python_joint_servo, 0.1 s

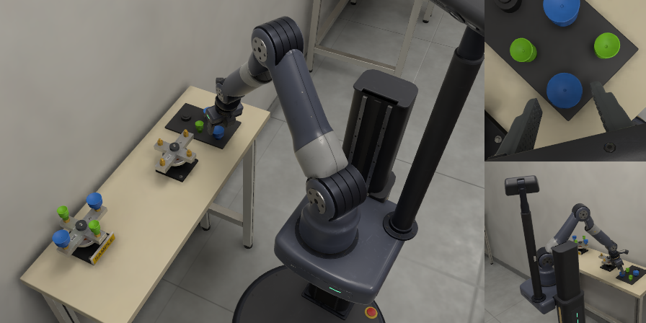R joints 113 49 90 -1 22 2, -148 -486 919, -14 -31 -94, -91 41 0, 57. Torso joints 583. Base. Camera 801 222 2062, -56 -37 -74, -55 84 0
arm.servo_j([1.972, 0.849, 1.572, -0.015, 0.376, 0.036])
arm.gripper.move(0.057)
torso.move(0.583)
base.move(0.000, 0.000, 0.000)

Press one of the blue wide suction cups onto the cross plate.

arm.servo_j([1.969, 0.897, 1.550, -0.020, 0.349, 0.044])
